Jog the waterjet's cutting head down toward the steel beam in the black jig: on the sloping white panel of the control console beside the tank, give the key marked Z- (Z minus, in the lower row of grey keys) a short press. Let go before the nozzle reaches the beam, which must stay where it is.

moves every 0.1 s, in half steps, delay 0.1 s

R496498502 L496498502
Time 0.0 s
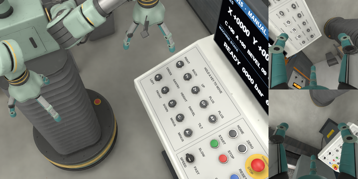C559 R409696358500600500593500538142t500418647i571541647m429541647e342660361 L496683407500600500407500462142t500582647i571459647m429459647e436659400

Lt500492503i496502502m504502502
Lt500463510i487506506m512507506
L496496502t500431507i466516510m532519510
Lt500408489i448526507m550530507
Lt500420476i458521504m540524504
Lt500453478i474513500
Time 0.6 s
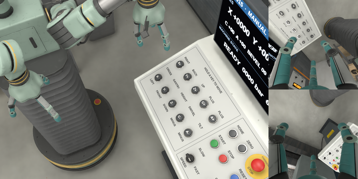C559 R409696358500600500593500538142t500418647i571541647m429541647e342660361 L496683407500600500407500462065t500518655i544472656m455474656e436659400

Lt500482488m509505500
Lt500495496i492504498m508504498
Lt500506504i492506491m509505490
Lt500515509i494507474m509505473
Lt500527514i499505459m503501459
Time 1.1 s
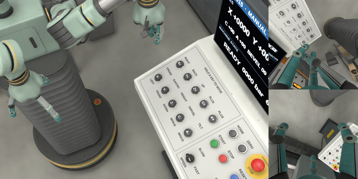C559 R409696358500600500593500538142t500418647i571541647m429541647e343660361 L496683407500600500407500462031t500471634i516486655m482490656e436658400

Lt500522509i508499462m494496463
hold
Lt500511504i502497490m498497490
Lt500504501i502498497m498498497
Lm499499498
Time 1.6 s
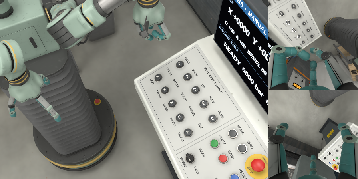C559 R409696358500600500593500538142t500418647i571541647m429541647e343660361 L496683407500600500407500462009t500498646i516491610m485491610e436658400

L499516494501500497500t500502501
L504546483502500495500i500500499e501548467
L509578472503500492500e496576451
L513600464503500492500e491590445
L513614459504500489500e489600446
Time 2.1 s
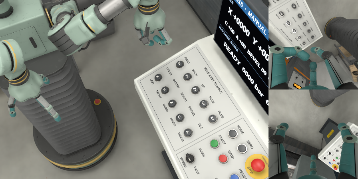C559 R409696359500600500593500538142t500418647i571541647m429541647e342660361 L497687406501600501407501462010t500500647i517490609m484491608e435664396

L515620459504500489500e494614446
L515622460504500489500e499626452
L516620462502500490500
L517620464502500490500
L520620465502500490500
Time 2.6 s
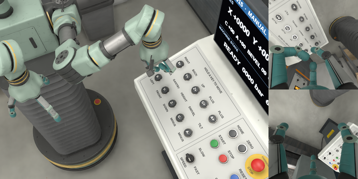C559 R409696358500600500593500538142t500418647i571541647m429541647e342660361 L501714396509600504408509462009t500500647i516490608m484490608e434688385

L520620467504500489500
L522622471504500489500
L520608480
L518588490
L513556499
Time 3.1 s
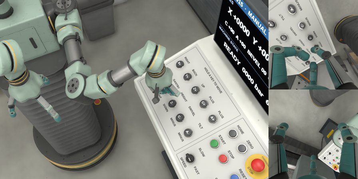C559 R409696358500600500593500538142t500418647i571541647m429541647e342660361 L506740389515599507409517463009t500500647i516490608m484490608e436717383

hold
hold
hold
hold
hold
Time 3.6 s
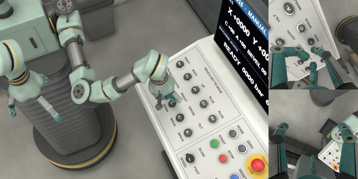C559 R409696359500600500593500538142t500418647i571541647m429541647e342660361 L508748389516599506409517463009t500500647i516490608m484490608e438724384

hold
L495494502
hold
hold
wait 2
L508524503
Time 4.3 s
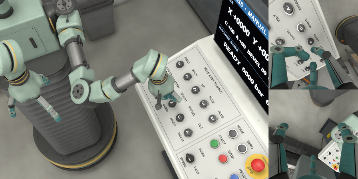C559 R409696358500600500593500538142t500418647i571541647m429541647e342660361 L507747389516599506409517463009t500500647i516490608m484490608e437724384

L517550504e517552514
L525568507501500497500e520562520
L527564506e516552517
L520550506
L513540505
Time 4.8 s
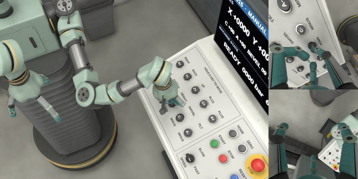C559 R409696358500600500593500537142t500418647i571541647m429541647e342660361 L512758390517598507409518463009t500500647i516490608m484490608e440732386

L510528507
L507520506
L504514505
hold
hold
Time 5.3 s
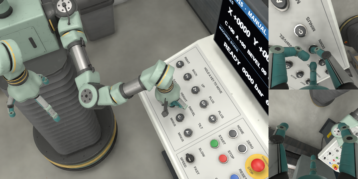C559 R408696358500600500593500538142t500418647i571541647m429541647e342660361 L513763390517598506409518463010t500499646i516490608m484490608e442737388

Lt500502501
hold
L502504505
L499492503
L492478501t500502502
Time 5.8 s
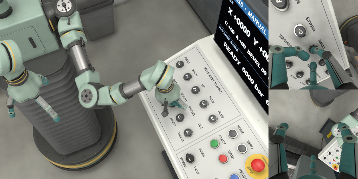C559 R408696358500600500593500538142t500418647i571541647m429541647e343660361 L513763390517598506409518463010t500499646i516490608m484490608e442737388

L476454495t500502502
L457434486t500502501
L435426476t500500499
L419430470t500499499
L414448468
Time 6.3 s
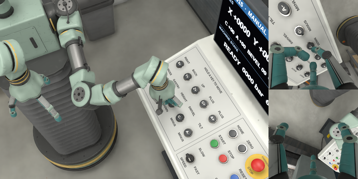C559 R409696359500600500593500538142t500418647i571541647m429541647e343660361 L507753387517598506409518463010t500501647i516490608m484490608e436730384

L420468472
L446484482501500502500
L472492491
hold
L496498502
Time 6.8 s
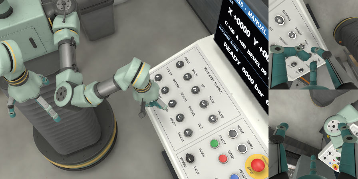C559 R409696358500600500593500538142t500418647i571541647m429541647e342660361 L494748383517598507409518463009t500500647i516490608m484490608e424724381

hold
hold
hold
hold
hold
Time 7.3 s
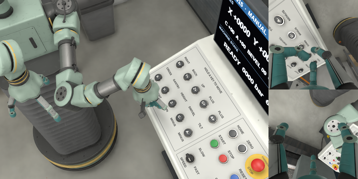C559 R409696358500600500593500538142t500418647i571541647m429541647e342660361 L494748383516598507409518463009t500500647i516490608m484490608e423724381

hold
hold
hold
hold
hold
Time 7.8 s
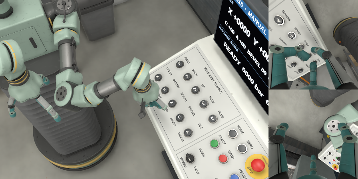C559 R409696358500600500593500538142t500418647i571541647m429541647e342660361 L494748383516598507409518463009t500500647i516490608m484490608e423724381

done
